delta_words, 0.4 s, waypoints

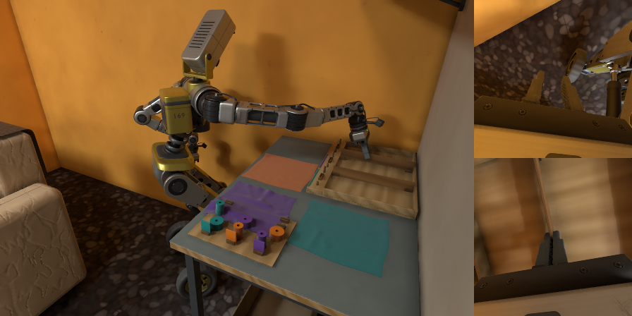R 549 533 1112, 36 91 -19, -47 0 -88, 3. L -280 811 1538, -13 99 10, 45 15 -88, 30. Base. Camera 1321, 0 44 90, 100 1 0

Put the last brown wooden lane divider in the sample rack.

R left 1 down 5 near 1 tipaway 0 close 3 B500500500
